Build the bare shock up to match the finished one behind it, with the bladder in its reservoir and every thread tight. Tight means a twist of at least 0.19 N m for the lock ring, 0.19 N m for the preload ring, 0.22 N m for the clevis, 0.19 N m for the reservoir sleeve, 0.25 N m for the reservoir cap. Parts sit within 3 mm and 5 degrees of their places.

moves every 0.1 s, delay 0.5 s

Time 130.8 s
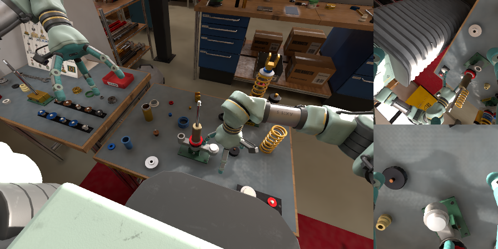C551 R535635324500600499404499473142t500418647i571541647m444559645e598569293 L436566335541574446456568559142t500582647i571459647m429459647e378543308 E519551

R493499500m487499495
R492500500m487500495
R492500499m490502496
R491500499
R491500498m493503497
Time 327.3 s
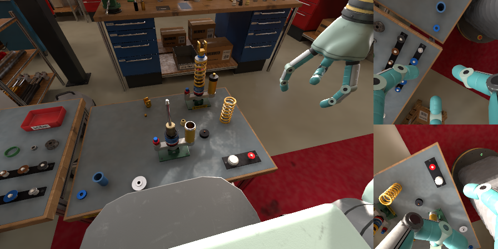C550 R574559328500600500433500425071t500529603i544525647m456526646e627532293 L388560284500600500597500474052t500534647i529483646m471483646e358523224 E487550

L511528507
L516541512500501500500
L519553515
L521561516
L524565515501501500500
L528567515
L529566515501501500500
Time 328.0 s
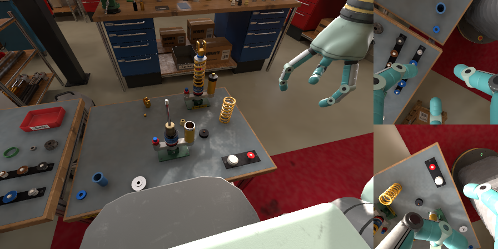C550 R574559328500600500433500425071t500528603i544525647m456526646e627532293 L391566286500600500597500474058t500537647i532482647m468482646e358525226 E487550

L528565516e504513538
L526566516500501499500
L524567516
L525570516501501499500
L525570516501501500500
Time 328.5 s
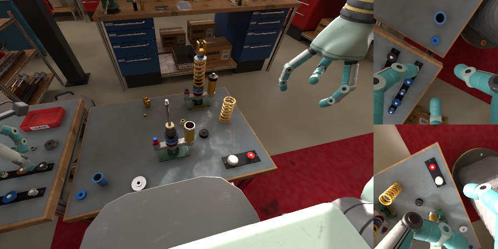C550 R574559328500600500433500425071t500529603i544525647m456526646e627532293 L400590292499600500596501473058t500537647i532482647m468482646e357532237 E487550

L524568516
L522563515501501500500
L516551512
L511538509
L505522505
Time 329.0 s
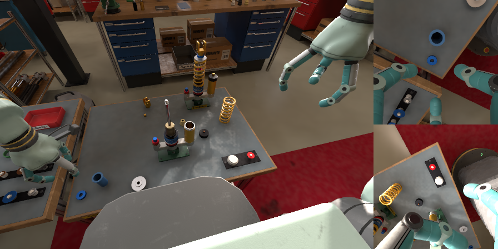C550 R574559327500600500433500425072t500529602i544525647m456526646e627532293 L410616299500600499596500472058t500537647i532482647m468482646e360539253 E487550

hold
hold
hold
hold
hold
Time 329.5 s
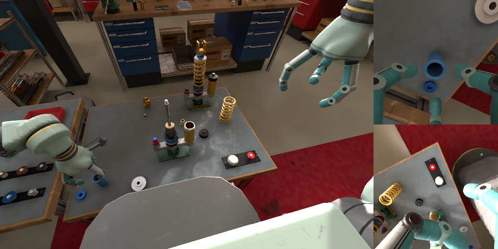C550 R574559327500600500433500425071t500529603i544525647m456526646e627532292 L416635303499600499596500471058t500537647i532482647m468482646e364549264 E487550

L499508499
L499515498
L499520498
L499520498
L499514499
hold
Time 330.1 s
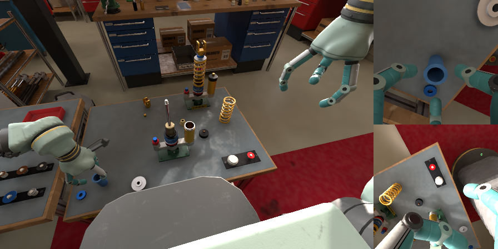C550 R574559327500600500433500425071t500528603i544525647m456526646e627532292 L416635304500600500596500471058t500537647i532482647m468482646e364550265 E487550

hold
hold
hold
Lt500495500i495503500m503502500
Lt500488500i490506500m510506500
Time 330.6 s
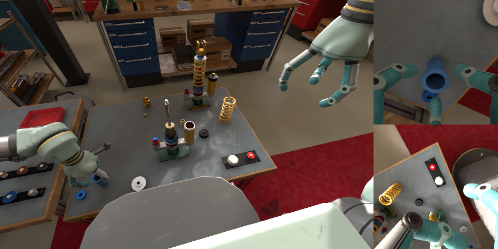C550 R574559327500600500433500425072t500529602i544525647m456526646e627532292 L416642304500600500596500471058t500537647i532482647m468482646e365554266 E487550

Lt500496500i498501499m502501500
Lt500496499i494503498m506503499
Lt500496500i496502500m503502500
Li496502500m504502500
L500501499m503502500
Lt500498499i497502499m503502499
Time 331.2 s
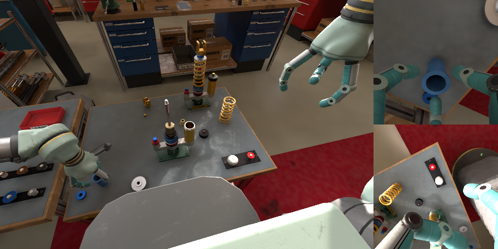C550 R574559327500600500433500425072t500529602i544525647m456526646e627532292 L415642304500600500596500471049t500532647i528484647m471483647e365554266 E487550

L500500499
L501493499t500496498i495503498m505503498
L503483499e500487500
L512470498t500496499m504502499e502478504
L522461496
L537457495
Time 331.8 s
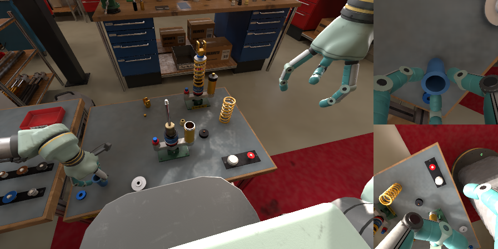C550 R574559327500600500433500425072t500529602i544525647m456526646e627532292 L415642304500600500596500471037t500526647i523487647m477486646e365554266 E487550

L547457495
L555458495
L559459496
L562461497
L564463500
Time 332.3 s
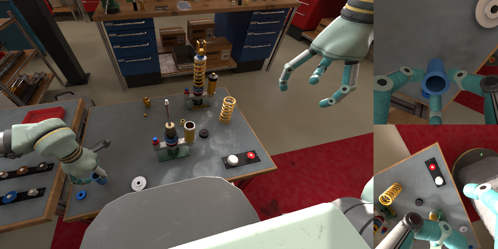C550 R574560327500600500433500425071t500529603i544525647m456526646e627532292 L420633303500600500596500471036t500525646i522487646m477486646e366548268 E487550

L564466503
L564469506
L564470509
L564471512
L564472516500500499500
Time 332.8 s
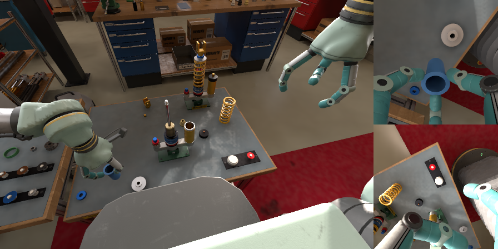C550 R574560327500600500433500425071t500529603i544525647m456526646e627532292 L441617302499600500596501471036t500525646i522487646m477486646e378539283 E487550

L565473519
L565475525
L565476530
L561479537
L556482542
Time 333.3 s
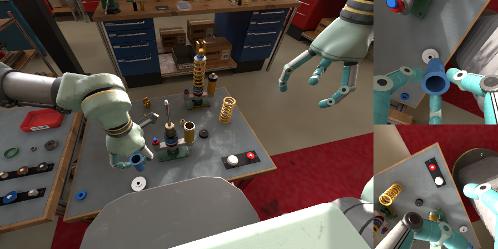C550 R574560327500600500433500425072t500529602i544525647m456526646e626532292 L466604305499600500596501471036t500525646i522487646m477486646e400532298 E487550

L547487550
L537492556
L524500559
L513508557
L504515546
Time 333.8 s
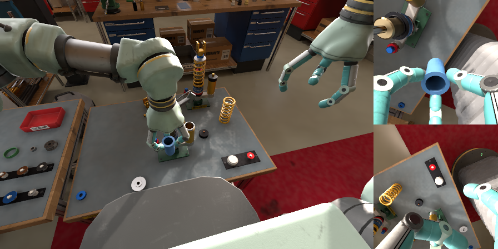C550 R574560327500600500433500425071t500529603i544525647m456526646e626532292 L490595317499600499596500471036t500525646i522487646m477486646e424526307 E487550

L498518533
L496514518
hold
hold
hold
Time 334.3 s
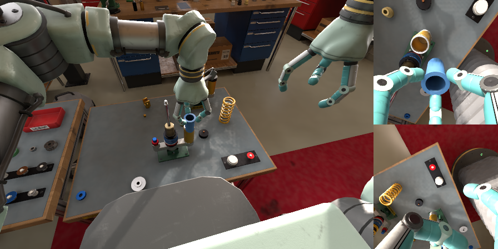C550 R573560327500600500433500425071t500528603i544525647m456526646e626532292 L503593338500600499596500471036t500525646i522487646m477486646e440528309 E487550

L499501499
hold
hold
L499503499
L499505499
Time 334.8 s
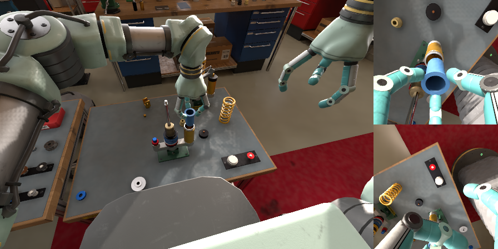C550 R573560327500600500433500425072t500529602i544525647m456526646e626532292 L502597345500600500596500471036t500525646i522487646m477486646e441530310 E487550

L499507500
L499507500
L500507499
L500506499
L500506499
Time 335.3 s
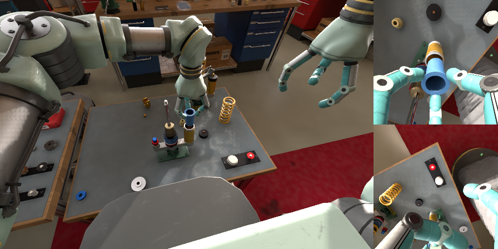C550 R573560327500600500433500425072t500529602i544525647m456526646e626532292 L502598345500600500596500471036t500525646i522487646m477486646e441531310 E487550

L499506499
L499506499
L499505499
L499504499i496503499m505503498
hold
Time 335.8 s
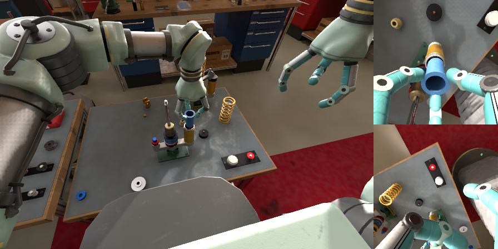C550 R573560327500600500433500425071t500529603i544525647m456526646e626532292 L502600345500600500596500471036t500525646i522487646m477486646e441532310 E487550

hold
hold
L498505498
L498511498
L497521498
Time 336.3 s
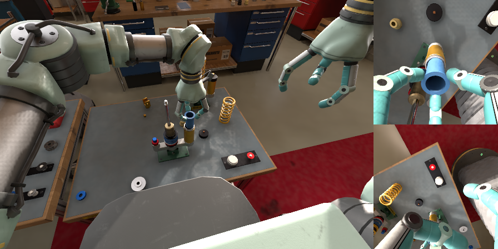C550 R573560327500600500433500425071t500529603i544525647m456526646e626532292 L502602346500600500596500471036t500525646i522487646m477486646e441533311 E487550

L497529498
L497531498
L498528499
L499522498
L500516499
hold
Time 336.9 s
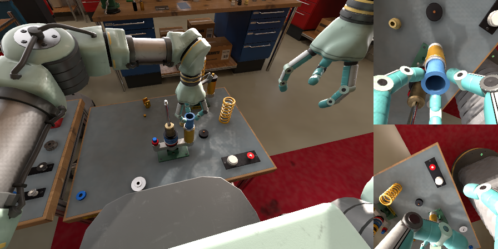C550 R573560327500600500433500425072t500529602i544525647m456526646e626532292 L502604345500600500596500471036t500525646i523487647m477487646e441535311 E487550

L499505499
hold
hold
hold
hold
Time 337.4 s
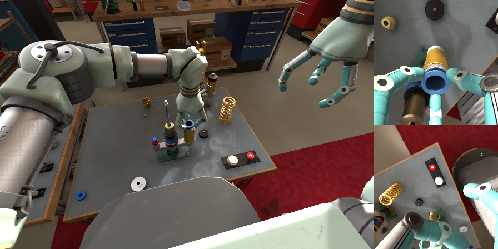C550 R573560327500600500433500425072t500529602i544525647m456526646e626532292 L502614345500600500596500471036t500525646i523487647m477487646e441541312 E487550

R496504500500498500500t500489516i485492500m516491500 Lt500497499i496502498m503502499
R493508502500495500500t500457539i492496500m508495500 Lt500499500i499501500m501501500
R487518506500489500500t500435540 Lt500501500i501500500m499500500
R482527510500484500500 L499499499t500502500i502499500m498499500
R477535514500479500500t500471507 L499491498t500503500i503498500m497498500
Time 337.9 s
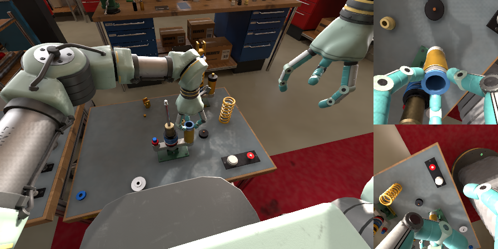C550 R573560327500600500433500425071t500529603i544525647m456526646e626532292 L502615346500600500596500471036t500526647i523487647m477487646e441542312 E487550

R475539516500476500500t500489501 L499480497t500504500i504497500m496497500
R474541516500474500500 L499461495t500506500i505497500m496497500
R474541516501474501500t500496500 L497446493
R474541515501474501500 L494434488m498499500
R474540516501474501500 L490428482
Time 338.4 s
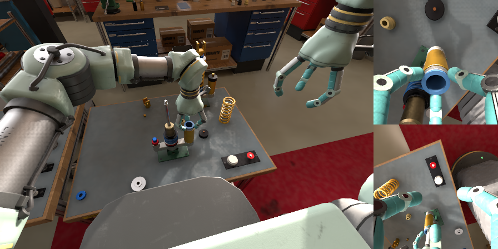C550 R569566330500600500445500417064t500464646i536521647m464521646e624534296 L501615346500600500596500471041t500528647i524486647m475486646e441542312 E487550

R473539517500474500500 L482429476
R473538518500474500500 L475432471
R473537518500475500500 L466440464
R474536517501475500500 L458448459
R474535515501474501500 L452458455
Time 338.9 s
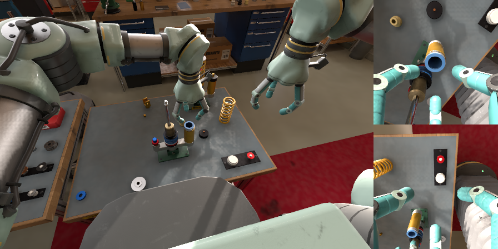C550 R559582337500600500476500403068t500458646i536521647m464521646e619539304 L500595343500600500596500471052t500534647i529483647m471483646e438528309 E487550

R475535514501474501500 L447467454e444480471
R475536514500474501500 L444476456
R476537515500474500500 L440482458
R476536516500474500500 L438486460
R476536515501474500500 L436488461
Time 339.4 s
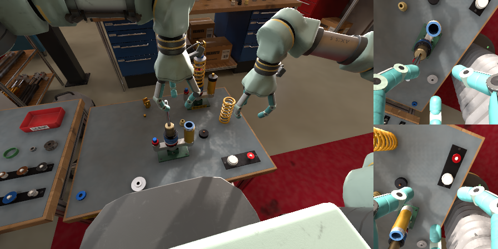C550 R550596344500600499511499401068t500458646i536521647m464521646e612543313 L488572330500600500596500471052t500534647i529483647m471483646e424512300 E487550

R477535515501474500500 L434492461
R477535515501475500500 L433494461
R478535516501475500500 L431496461
R478536516500475500500 L430496462
R478536516500474500500 L429495464
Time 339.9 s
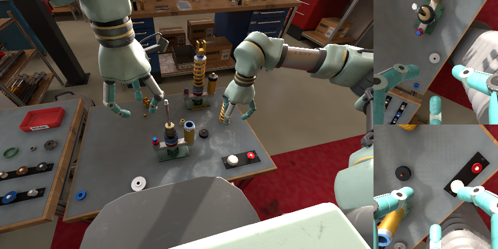C550 R541610350500600499544499410068t500458646i536521647m464521646e604549320 L466564315500600500596500471052t500534647i529483647m471483646e400507287 E487550

R477535516500474500500 L428495467
R478535515501474501500 L427496470
R478535515501474501500 L426498472
R480535514501475501500 L426498473
R481533514500476500500 L426497474
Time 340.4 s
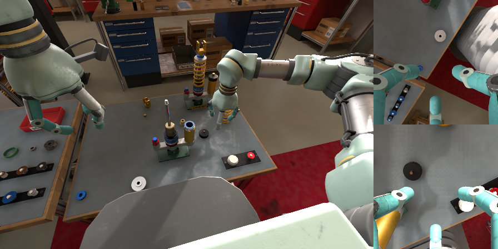C550 R532623357501600499572499430068t500458646i536521647m464521646e595554326 L439561301500600500596500471052t500534647i529483647m471483646e378510266 E487550

R485528511500481500500 L428496475
R490522507500485500500 L433497477
R495515503 L445499482
L460501487
L477502492
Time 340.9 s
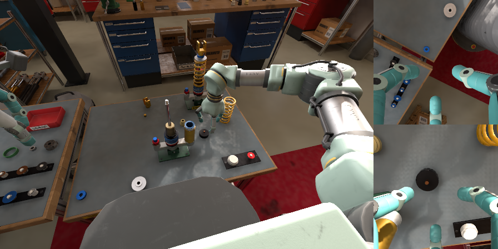C550 R524636363500600499591499459068t500458646i536521647m464521646e584561331 L411560290501600500596499471052t500534647i529483647m471483646e363518241 E487550

L489502496500499501500
L497501499
hold
hold
hold
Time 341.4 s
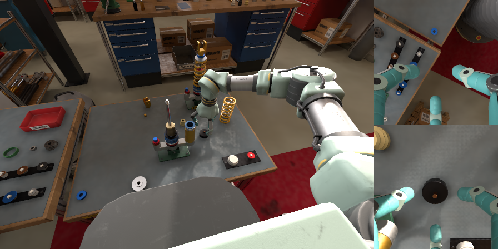C550 R522642365501600499596499471068t500458646i536521647m464521646e580564332 L390559284501600500596499471052t500534647i529483647m471483646e359525226 E487550

hold
hold
L503500499
hold
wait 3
R500508499
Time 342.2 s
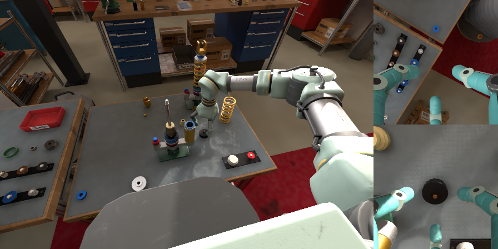C550 R521642365501600499596499471068t500458646i536521647m464521646e580564332 L389559284500600500596500472052t500534647i529483647m471483646e358525225 E487550

R500516500501499500500
R500527500
R501533500
R501531499
R502526498
R501516498
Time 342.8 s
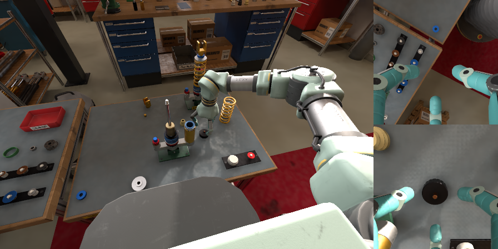C550 R521643365501600499596499471068t500458646i536521647m464521646e580564332 L390559284500600500596500472052t500534647i529483647m471483646e358525225 E487550

hold
hold
hold
hold
Rt500508500i493496500m507496500
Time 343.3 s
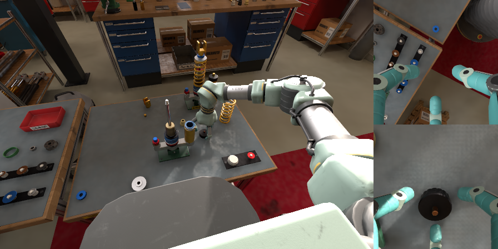C550 R521654365501600500596499472068t500458646i536521647m464521646e578571332 L390559284500600500596500472052t500534647i529483647m471483646e358525225 E487550

Rt500511500i490494500m510494500
Rt500511500i490494500m510494500
Rt500511500i489494500m510494500
Rt500501500i498499499m502499499
Rt500504498i494496497m507496497
Rt500509496i488492494m513492494
Rt500512495i485491493m516491493
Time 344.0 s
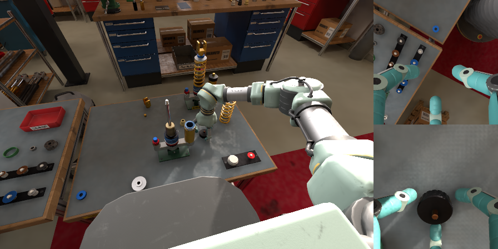C550 R521655365501600500596499472052t500467646i529517647m470517647e578571331 L389559284500600500596500472052t500534647i529483647m471483646e358525225 E487550

R501496499i486492494m515491494
R500488499500498500500t500511496
R500476499500493500500
R500465499500487500500
R501456499500481501500
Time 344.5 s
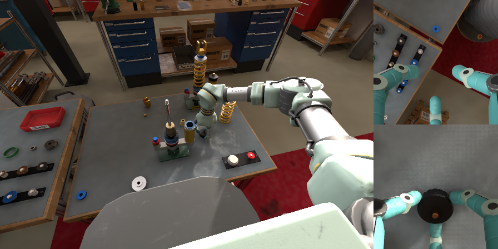C550 R521655365501600500596499472044t500470646i526514646m474515646e578571331 L389559284500600500596500472052t500534647i529483647m471483646e358525225 E487550

R500451498500477501500
R499448498500475500500
R497447498500474500500
R495446497500473500500
R492444495499473500500
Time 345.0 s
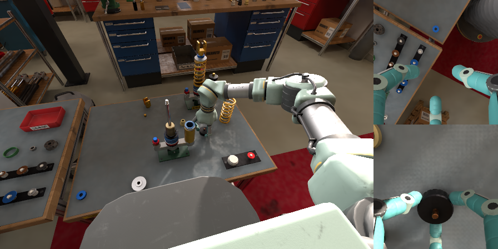C550 R521648365501600500598499479044t500470646i525514646m474515646e580565332 L390559284500600500596500472052t500534647i529483647m471483646e358525225 E487550

R489444491499473500500
R486445487499474500500
R481451481500474500500
R475458473500474500500
R470472465500474500500
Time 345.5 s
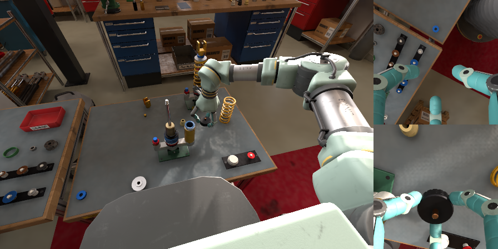C550 R520627365500600500599500513044t500470646i525514646m474515646e581551332 L389559284500600500596500472052t500534647i529483647m471483646e358525225 E487550

R468488459500475500500
R471503461500478500500
R478511469500482500500
R486513480499488500500 L502500499
R494509489
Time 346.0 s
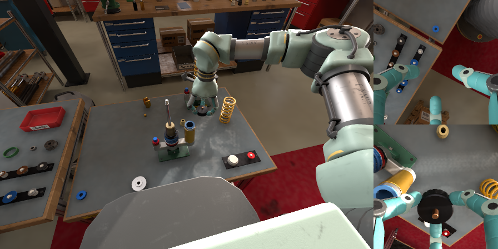C550 R513608359500600500589500546044t500470646i525514646m474515646e577538332 L389559284500600500596500472052t500534647i529483647m471483646e358525225 E487550

hold
hold
hold
R501501499
hold
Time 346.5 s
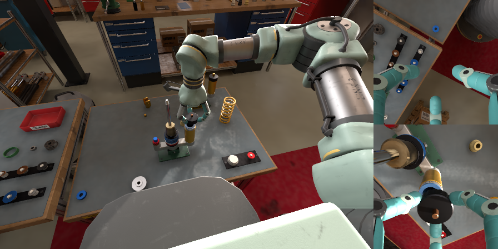C550 R503608347501600500574500567044t500470646i525514646m474515646e572539334 L390559284500600500596500472052t500534647i529483647m471483646e359525225 E487550

hold
hold
R502501500m514490494
hold
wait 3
R501502499
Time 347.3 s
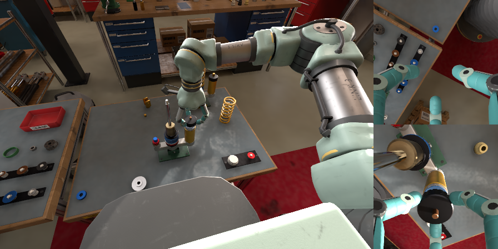C550 R503609346500600499573500568044t500470646i525514646m474515646e571539334 L390559284500600500596500472052t500534647i529483647m471483646e358525225 E487550

R501504499501500500500
R500506499
R500507499
R500507499
R501506499
R501506499
R501506499
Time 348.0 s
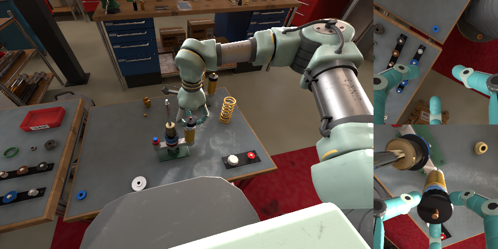C550 R503610346500600500573500568044t500470646i525515646m473514646e571539334 L390559284500600500596500472052t500534647i529483647m471483646e358525225 E487550

R501507499
R500507499i488492495m514492494
R501507500
R501506500
R502505500
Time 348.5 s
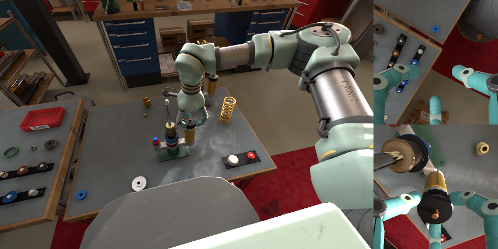C550 R503612346501600500573500568044t500470646i525515646m473514646e571541335 L390559284500600500596500472052t500534647i529483647m471483646e358525225 E487550

hold
hold
hold
R501501499500523500500
R501501499500546500500
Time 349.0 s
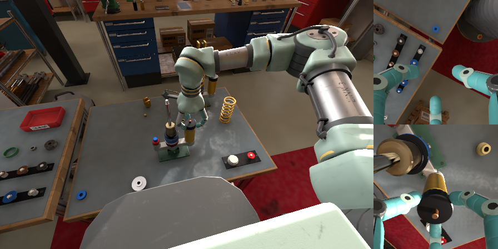C550 R503614346500600500573500568044t500470646i525514646m474514646e571542335 L390559284500600500596500472052t500534647i529483647m471483646e358525225 E487550

R502501499500566500500
R502501499501574500500
R502501499501577500500
R502501499501578500500
R501501499500579500500
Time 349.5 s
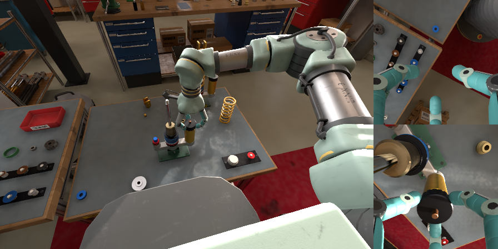C550 R503615346500600500579500562044t500470646i525514646m474514646e571543335 L390559284500600500596500472052t500534647i529483647m471483646e358525225 E487550

R501501499500579500500
R501501500500578500500
R501501500500578500500
R501500500500578500500t500512496m513490495
R501501500500579500500
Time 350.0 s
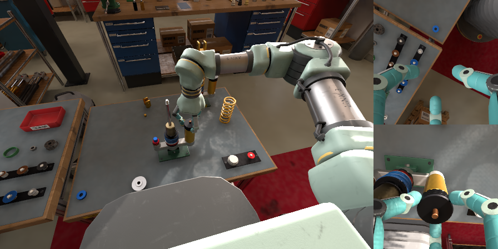C550 R503615346500600500595500469044t500470646i525514646m474515646e572548335 L390559284500600500596500472052t500534647i529483647m471483646e358525225 E487550

R501500500500579500500
R501501500500578500500
R501501500500578500500
R501501500500578500500
R501501500500578500500e496524498
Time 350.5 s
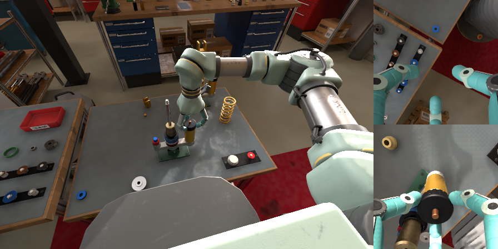C550 R503615346500600500512500401044t500470646i525514646m474515646e572556335 L390559284500600500596500472052t500534647i529483647m471483646e358525225 E487550

R501500500500578500500
R501500500500578500500
R501500501500575500500
R501500501500556500500
hold
